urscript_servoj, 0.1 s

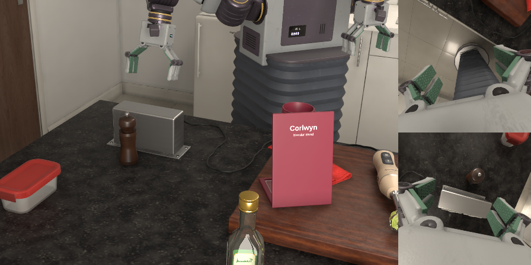R joints 50 130 -51 120 101 -72 44, 339 -648 235, 19 -23 -95, -70 -71 3, 112. L joints 128 25 -105 109 -57 82 -103, 430 -7 270, 0 0 -100, 0 -100 0, 112. Torso joints 380. Camera 1790 -1124 761, -84 36 -41, 39 92 2
servoj([0.8716, 2.2665, -0.8872, 2.0901, 1.7585, -1.2513, 0.7757]) # right
rq_move(0) # right
servoj([2.2327, 0.4358, -1.8405, 1.8952, -0.9938, 1.4300, -1.8060]) # left
rq_move(0) # left
set_torso([0.380])

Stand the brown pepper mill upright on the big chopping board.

servoj([0.8539, 2.2789, -0.9413, 2.0936, 1.6774, -1.1643, 0.9296]) # right
